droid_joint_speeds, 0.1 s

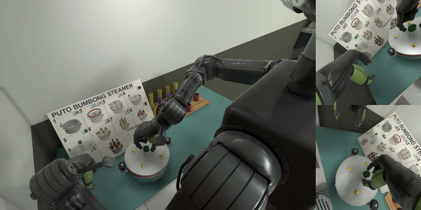R joints 81 0 -97 109 42 -79 81, 354 156 948, 0 0 -100, 83 55 0, 20, tips 15 22 125, 15 71 125, 7 44 73, -10 41 65, -21 39 59. L joints 8 25 33 126 49 -111 -22, 369 369 972, 0 0 -100, -93 36 0, 41, tips 15 -19 124, 23 -75 125, 6 -75 125, -10 -40 66, -22 -39 60. Torso joints 463. Base. Camera 11 356 1470, 61 -49 -62, -66 -75 -6

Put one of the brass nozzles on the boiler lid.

[0.05, 0.00, 0.06, 0.00, 0.07, -0.03, -0.03, 0.79, 0.000, 0.000, 0.000, 0.000, 0.000, 0.000, 0.000, 0.000, 0.000, 0.000, 0.000, 0.000, 0.000, 0.000, 0.000, 0.00, 0.00, 0.00, 0.00, 0.00, 0.00, 0.00, 0.58, 0.000, 0.000, 0.000, 0.000, 0.000, 0.000, 0.000, 0.000, 0.000, 0.000, 0.000, 0.000, 0.000, 0.000, 0.000, 0.000, 0.000, 0.000, 0.00]
